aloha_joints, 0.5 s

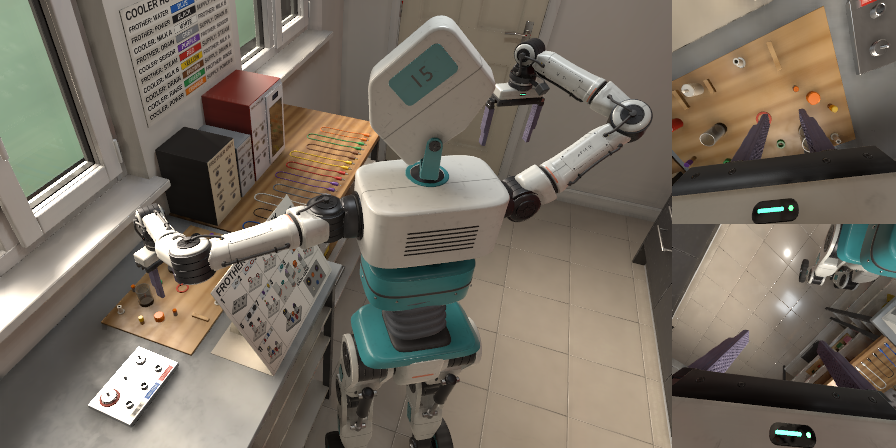R joints -4 124 33 107 -49 102 -146, 330 -344 417, 0 0 -100, 0 100 0, 128. L joints 88 110 -104 89 91 -74 23, 224 665 77, 0 0 -100, -70 72 1, 56. Torso joints 395. Base. Camera -815 407 1156, 74 -16 -65, -19 -98 3
[1.541, 1.915, -1.819, 1.545, 1.583, -1.297, 0.402, 0.43, -0.072, 2.160, 0.584, 1.875, -0.847, 1.785, -2.555, 1.00, 0.395, 0.000, 0.000, 0.000]

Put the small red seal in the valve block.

[1.511, 1.767, -1.889, 1.512, 1.603, -1.195, 0.505, 0.40, -0.071, 2.159, 0.583, 1.875, -0.846, 1.786, -2.555, 1.00, 0.395, 0.000, 0.000, 0.000]
